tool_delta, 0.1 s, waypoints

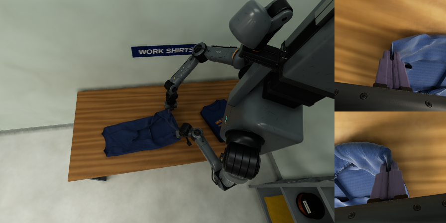R 112 1159 576, 2 99 -10, 97 1 25, 5. L 189 1153 364, -3 99 10, -97 0 -25, 4. Base. Camera 1271, 7 89 44, 100 -8 0

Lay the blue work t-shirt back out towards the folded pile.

R501516521500498500499 L501484522499500500499 B500500500
